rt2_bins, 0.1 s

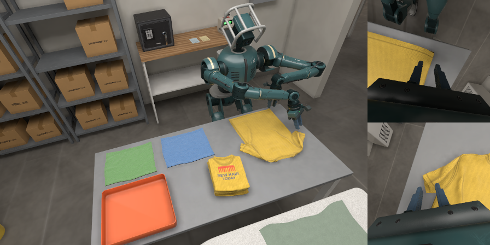R 519 187 871, 38 22 -90, 51 -86 0, 32. L 280 156 861, 0 0 -100, -3 100 0, 30. Base. Camera 1247 -665 1818, -72 14 -68, 27 96 -9

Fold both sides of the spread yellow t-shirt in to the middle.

0 128 128 127 128 128 128 182 128 128 127 128 128 128 186 128 128 128
